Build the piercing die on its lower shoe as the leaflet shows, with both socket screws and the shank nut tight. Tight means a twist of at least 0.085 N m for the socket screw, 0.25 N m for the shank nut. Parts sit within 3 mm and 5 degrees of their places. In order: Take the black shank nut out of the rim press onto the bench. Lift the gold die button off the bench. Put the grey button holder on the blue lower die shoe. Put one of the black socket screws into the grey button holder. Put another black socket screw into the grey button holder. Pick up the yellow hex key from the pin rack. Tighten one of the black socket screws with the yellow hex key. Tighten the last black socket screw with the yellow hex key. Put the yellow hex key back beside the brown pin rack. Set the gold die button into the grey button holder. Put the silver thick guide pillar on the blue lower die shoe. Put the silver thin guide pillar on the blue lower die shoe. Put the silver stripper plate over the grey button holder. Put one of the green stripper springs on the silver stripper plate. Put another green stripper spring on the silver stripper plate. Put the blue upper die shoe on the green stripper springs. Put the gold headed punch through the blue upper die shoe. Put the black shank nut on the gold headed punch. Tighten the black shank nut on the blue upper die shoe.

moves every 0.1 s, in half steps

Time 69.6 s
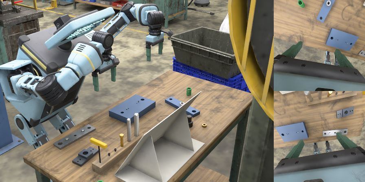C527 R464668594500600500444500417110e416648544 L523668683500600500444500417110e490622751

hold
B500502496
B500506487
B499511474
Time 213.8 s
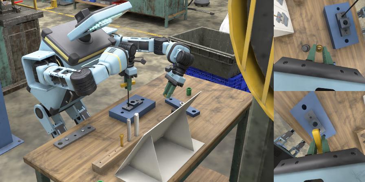C527 R488695638500600500547500411015e442655577 L537705637458588480457500590023e535665720

R500502500500598500500e496482498
R500502500500604500500
R500502500500604500500
R501502498500606500500e494480500
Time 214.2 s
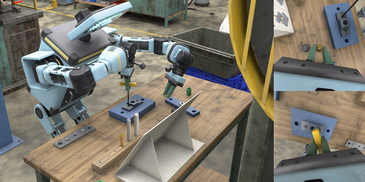C527 R488695638500600500472500404015e441651577 L537705637458588480457500590023e535665720

R501502498500606500500
R500502500500606500500
R500502500500604500500
R500502500500606500500
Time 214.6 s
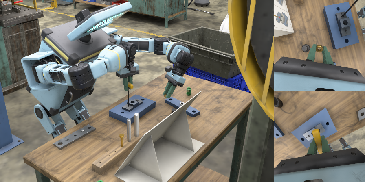C527 R488695637500600500411500454015e440647577 L537705637458588480457500590023e535666721

R500502500500606500500e493476501
R500502500500606500500
R500502500500606500500
R501502498500604500500
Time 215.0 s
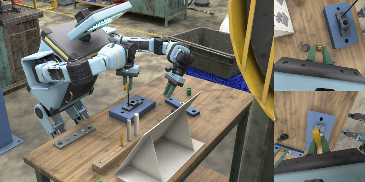C527 R488695637500600500406500533015e439643578 L537705637458588480457500590023e535665720

R501502498500606500500e493474506
R500502500498606499500
R500502500498606499500
R500502500500606500500
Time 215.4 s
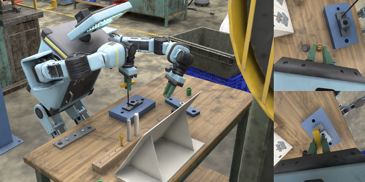C527 R487695637501600500459500591015e437637579 L537705637458588480457500590023e535666720

R501502498500606500500e494472509
R500502500500606500500
R500502500497604501500
R500502500499604502500e492470514
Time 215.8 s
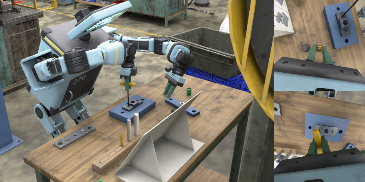C527 R487695637500600500537500593015e436632580 L537705637458588480457500590023e535665720

R500502500500606500500
R500500500498606499500
R500500500498602499500
R500500500500582500500
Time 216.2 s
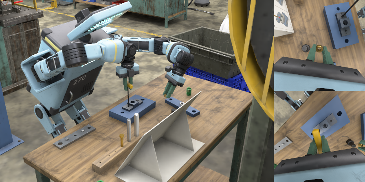C527 R487695638500600500592500538015e434625583 L537705637458588480457500590023e535665720

R501500498500558500500
R501496498500532500500
R501492498
R500490500
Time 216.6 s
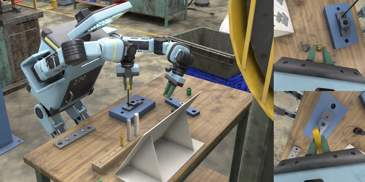C527 R487695638500600500599500511015e433623584 L537705637458588480457500590023e535665720

R500490500498496499500
R500494500499474502500
R500498500499446502500e504512495
R500500500500420500500
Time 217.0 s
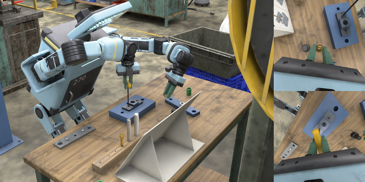C527 R487693638500600499595501532015e434624584 L537705637458588480457500590023e535666721

R500500500500404500500
R500500500500398500500
R500500500500394500500e507526488
R500500500500394500500
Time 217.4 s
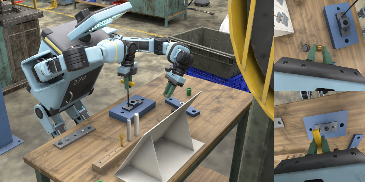C527 R487693637500600499546501589015e435630581 L537705637458588480457500590023e535666721

R500500500500396500500
R500502500500396500500
R500500500500394500500e507524492
R500500500500394500500
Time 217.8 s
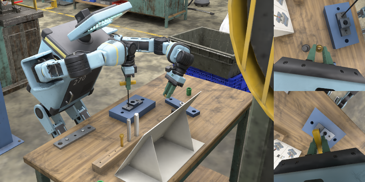C527 R487693637501600499468501595015e437636579 L537705637458588480457500590023e535665721

R500500500500394500500
R500502500499396502500
R500500500500396500500e505518498
R499500502500394500500
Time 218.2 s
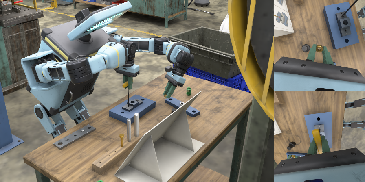C527 R488693637501600500409501543015e439642578 L537705636458588480457500590023e535665720

R500498500500394500500
R500500500499394502500
R500500500499396502500e505518498
R500500500500396500500
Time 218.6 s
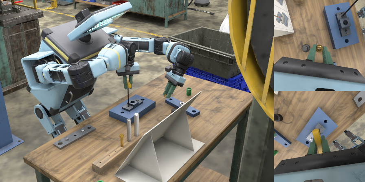C527 R488693637500600500407500464015e440646577 L537705637458588480457500590023e535666720

R500500500500394500500
R500500500500394500500e504516500
R500500500500394500500
R500498500500394500500
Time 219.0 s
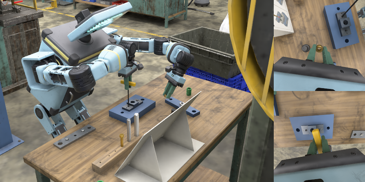C527 R488693637500600500462500407015e441651577 L537705637458588480457500590023e535666720

R500500500500396500500
R500502500499396502500e504510502
R500500500499398502500
R500500500500416500500
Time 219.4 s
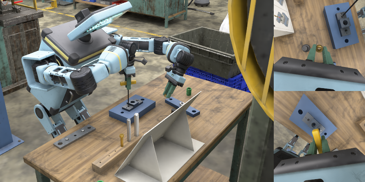C527 R488693637499600500539500408015e442654577 L537704637458588479457500590023e535665721

R499502502500440500500
R499502502500468500500
R500506500
R500508500
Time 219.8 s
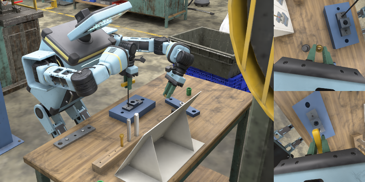C527 R488694638499600500564500423015e442656577 L537705637458588480457500590023e535665720

R500508500
R500506500
R500504500
hold
hold
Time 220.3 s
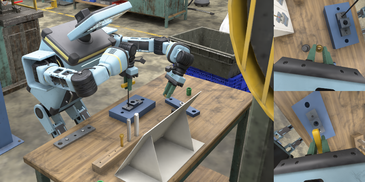C527 R488695638499600500563500423015e442656577 L537705637458588480457500590023e535665720

hold
R500502500500526500500
R500502500500556500500
R500502500500582500500
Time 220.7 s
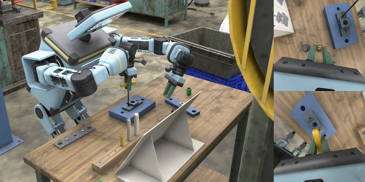C527 R488695638500600500539500408015e442656577 L537705637458588480457500590023e535665720

R500502500500598500500e494482498
R500502500500604500500
R500502500500606500500
R500502500500606500500
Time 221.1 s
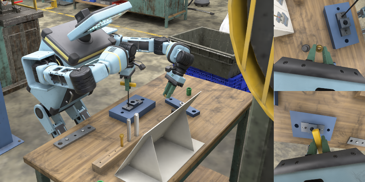C527 R488695638500600500462500408015e441652577 L537705637458588480457500590023e535665720

R500502500500606500500
R500502500500606500500e494480500
R500502500500604500500
R500502500500606500500
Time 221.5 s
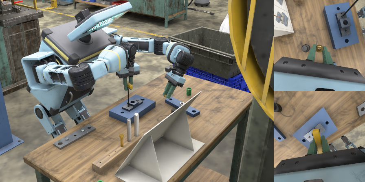C527 R488695637500600500407500464015e440649577 L537705637458588480457500590023e535666720

R501502498500606500500
R501502498500604500500e493478501
R500502500500604500500
R500502500498606499500
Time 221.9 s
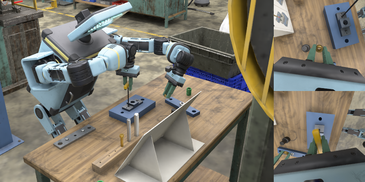C527 R488695637500600500409500542015e439644577 L537705637458588480457500590023e535666720

R500502500498606499500
R501502498500606500500
R501502498500606500500e494474504
R500502500500606500500
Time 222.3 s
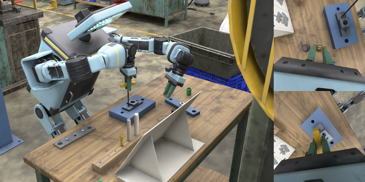C527 R487695637500600500468500595015e438640578 L537704637458588479457500590023e535665721

R500502500498604499500
R500502500497604501500
R500500500500606500500e492470510
R500500500500606500500
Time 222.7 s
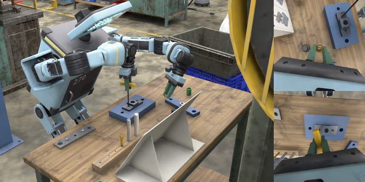C527 R487695637500600500537500593015e437634580 L537705637458588480457500590023e535665720

R500500500500606500500
R500500500499604502500
R498500499497602501500e491468516
R498500499498582499500
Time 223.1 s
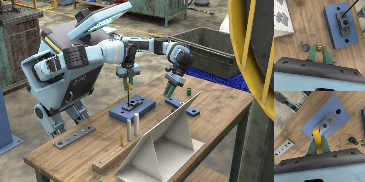C527 R487695638500600500592500539015e435628582 L537705637458588480457500590023e535665720

R498500499500560500500
R501498498499532502500
R500494500
R500488500
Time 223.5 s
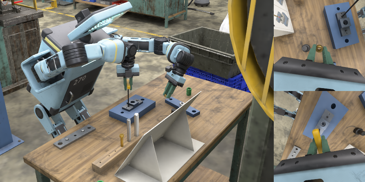C527 R487695638500600500599500511015e434626583 L537705637458588480457500590023e535666721

R498486499500496500500
R500494500500474500500
R500498500500446500500
R502500501500420500500
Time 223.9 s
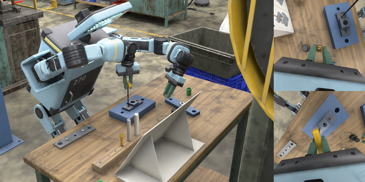C527 R487693637500600500592501540015e434627583 L537705637458588480457500590023e535666721

R500500500500404500500e506524490
R500500500500398500500
R500500500500396500500
R500500500500394500500
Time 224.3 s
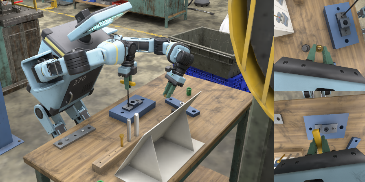C527 R487693637500600499537501593015e436633580 L537705637458588480457500590023e535666720

R500502500500394500500e506522491
R500502500500396500500
R500500500500396500500
R500500500500394500500
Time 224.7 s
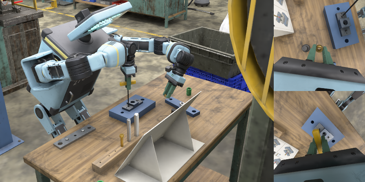C527 R487693637500600499459501591015e438639579 L537705637458588480457500590023e535666721

R500500500500394500500e505522493
R500500500500396500500
R500498500502394501500
R500500500500394500500
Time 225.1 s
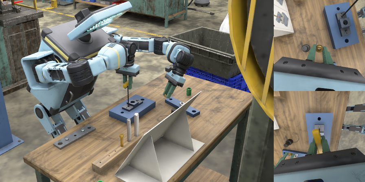C527 R487693637500600500409500542015e439644577 L537705637458588480457500590023e535665721

R500500500500396500500e504514500
R500500500499394502500
R500500500500394500500
R500500500500396500500
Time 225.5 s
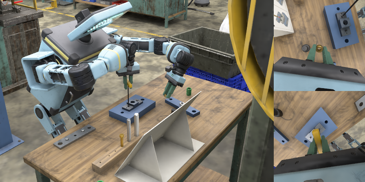C527 R488693637500600500411500455015e440648577 L537705637458588480457500590023e535666721

R500500500500394500500e504514500
R500500500500394500500
R500500500500394500500
R500502500500396500500
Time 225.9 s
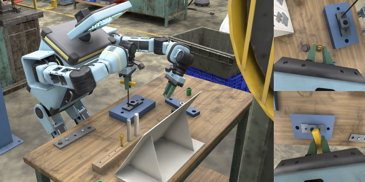C527 R488693637500600501472500404015e441652577 L537705637458588480457500590023e535665721

R500500500500396500500e500496500
R500500500498394499500e497482503
R500498500500398500500
R500498500500416500500
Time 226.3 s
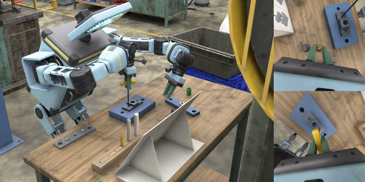C527 R488693638500600500539500408015e441652577 L537705637457588480457500590023e535666720

R500498500500440500500
R499504502500468500500
R500508500
R500508500
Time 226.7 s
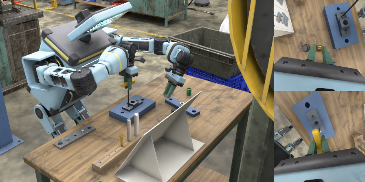C527 R488694638500600500563500423015e442654577 L537705637458588480457500590023e535666721

R500508500
R500506500500500500500
R500504500
R500502500
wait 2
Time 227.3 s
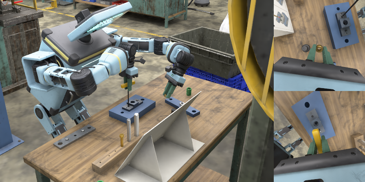C527 R488695638500600500563500423015e442655577 L537705637458588480457500590023e535666720

R500502500500526500500e496490498
R500502500500556500500
R500502500500582500500
R500502500500598500500
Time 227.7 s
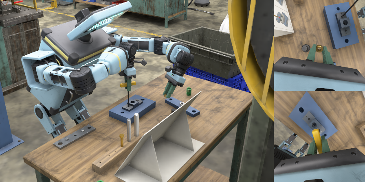C527 R488695638500600500530500405015e441653577 L537705637458588480457500590023e535665720

R500502500500604500500e496484500
R500502500500606500500
R500502500500608500500
R501502498500606500500e494480500
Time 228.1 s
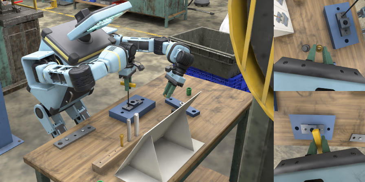C527 R488695638500600500461500408015e441649577 L537705637458588480457500590023e535665720

R501502498500606500500
R501502498500606500500
R500502500500606500500e493478501
R500502500500606500500
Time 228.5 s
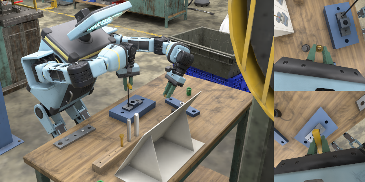C527 R488695637500600501406500465015e439645577 L537705637458588480457500590023e535665720

R500502500498606499500
R500502500498606499500
R500502500500604500500e493476506
R501502498500606500500
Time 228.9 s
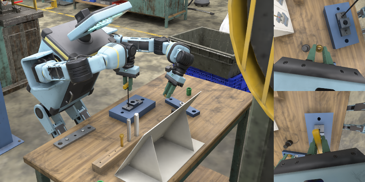C527 R487695637500600500415500553015e438640578 L537705637458588480457500590023e535666720

R500500500500606500500
R500500500498606499500
R500500500498604499500e494470510
R500500500500602500500
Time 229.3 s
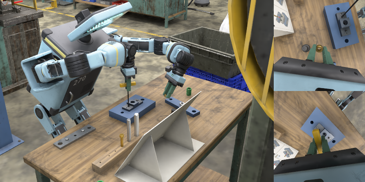C527 R487695637501600500479500598015e437635580 L537705637458588480457500590023e535666721

R501500498500584500500
R500500500499560502500
R500500500497532501500
R500500500498510499500
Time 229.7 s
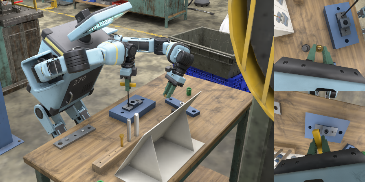C527 R487695637500600500525500597015e436631581 L537705637458588480457500590023e535666720

hold
hold
R501500498500528500500e498488506
R501500498500554500500
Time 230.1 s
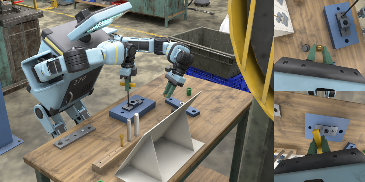C527 R487695637500600500529500596015e435631581 L537705637458588480457500590023e535666720

R500500500498538499500
R500500500498512499500
hold
hold
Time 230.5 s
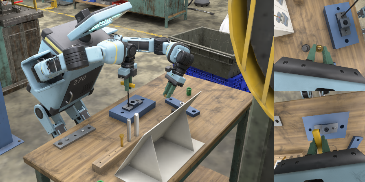C527 R487695637500600500551500586015e435629582 L537705637458588480457500590023e535666720

R501500498500530500500
R501500498500554500500
R500500500498538499500
hold
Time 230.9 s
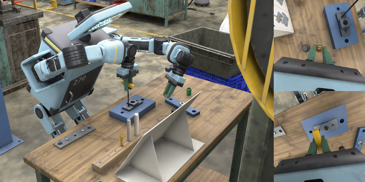C527 R487695637500600500570500572015e435627582 L537705637458588480457500590023e535666720

hold
hold
R501500498500524500500
R501500498500544500500
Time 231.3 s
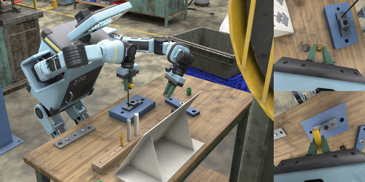C527 R487695637500600500576500565015e434627583 L537705637458588480457500590023e535666720

R500500500498530499500
R500500500498510499500
hold
hold
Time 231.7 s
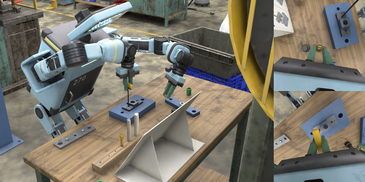C527 R487695638500600500584500554015e434626583 L537705637458588480457500590023e535666720

R501500498500520500500e498488506
R500500500500536500500
R500500500498526499500
hold
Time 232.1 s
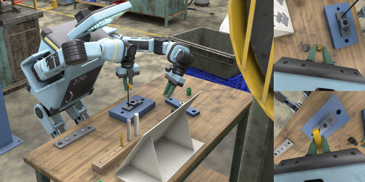C527 R487695638500600500592500539015e434624584 L537705637458588480457500590023e535665720

hold
R501500498500516500500
R501500498500530500500
R500500500498522499500
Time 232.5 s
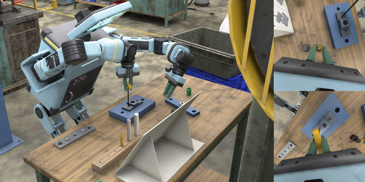C527 R487695638500600500595500531015e433623585 L537705637458588480457500590023e535665720

hold
R500500500498504499500
hold
hold
